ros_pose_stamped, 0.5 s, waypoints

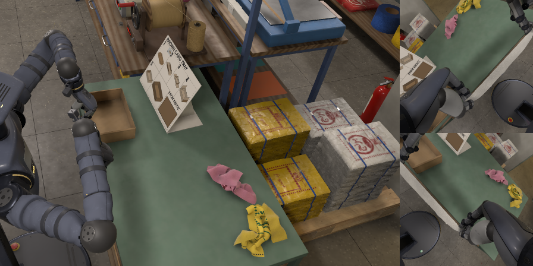R 318 -123 1159, -39 0 -92, 89 27 -38, 0, tips 15 38 125, 24 50 125, 7 51 125, -10 43 56, -22 42 51. L 318 102 1160, -39 1 -92, -89 27 38, 0, tips 15 -30 123, 19 -46 124, 5 -43 123, -10 -43 56, -22 -41 51. Base. Camera 226 -1037 2270, 33 62 -72, 93 -36 11
right_pose: {position: {x: 0.3178, y: -0.1232, z: 1.1587}, orientation: {x: -0.593, y: -0.780, z: 0.124, w: 0.159}}
right_gripper: {position: 0.0000}
right_thumb: {thumb_x: 0.0150, thumb_y: 0.0378, thumb_z: 0.1250}
right_index: {index_x: 0.0243, index_y: 0.0498, index_z: 0.1255}
right_middle: {middle_x: 0.0069, middle_y: 0.0507, middle_z: 0.1250}
right_ring: {ring_x: -0.0100, ring_y: 0.0428, ring_z: 0.0558}
right_little: {little_x: -0.0219, little_y: 0.0419, little_z: 0.0508}
left_pose: {position: {x: 0.3177, y: 0.1020, z: 1.1598}, orientation: {x: 0.591, y: -0.782, z: -0.122, w: 0.157}}
left_gripper: {position: 0.0000}
left_thumb: {thumb_x: 0.0146, thumb_y: -0.0301, thumb_z: 0.1234}
left_index: {index_x: 0.0187, index_y: -0.0459, index_z: 0.1240}
left_middle: {middle_x: 0.0050, middle_y: -0.0431, middle_z: 0.1233}
left_ring: {ring_x: -0.0100, ring_y: -0.0428, ring_z: 0.0559}
left_little: {little_x: -0.0219, little_y: -0.0414, little_z: 0.0514}
base: {forward: 0.0000, left: 0.0000, turn_left: 0.000}

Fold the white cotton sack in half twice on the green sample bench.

right_pose: {position: {x: 0.3541, y: -0.1438, z: 1.0565}, orientation: {x: -0.619, y: -0.774, z: 0.083, w: 0.102}}
right_thumb: {thumb_x: 0.0181, thumb_y: 0.0632, thumb_z: 0.1145}
right_index: {index_x: 0.0204, index_y: 0.0385, index_z: 0.1206}
right_middle: {middle_x: 0.0053, middle_y: 0.0404, middle_z: 0.1194}
right_ring: {ring_x: -0.0102, ring_y: 0.0430, ring_z: 0.0556}
right_little: {little_x: -0.0213, little_y: 0.0413, little_z: 0.0514}
left_pose: {position: {x: 0.3536, y: 0.0825, z: 1.0579}, orientation: {x: 0.618, y: -0.775, z: -0.086, w: 0.102}}
left_thumb: {thumb_x: 0.0175, thumb_y: -0.0510, thumb_z: 0.1164}
left_index: {index_x: 0.0193, index_y: -0.0358, index_z: 0.1196}
left_middle: {middle_x: 0.0050, middle_y: -0.0364, middle_z: 0.1193}
left_ring: {ring_x: -0.0101, ring_y: -0.0431, ring_z: 0.0557}
left_little: {little_x: -0.0216, little_y: -0.0414, little_z: 0.0514}
base: {forward: 0.0000, left: -0.0001, turn_left: 0.001}
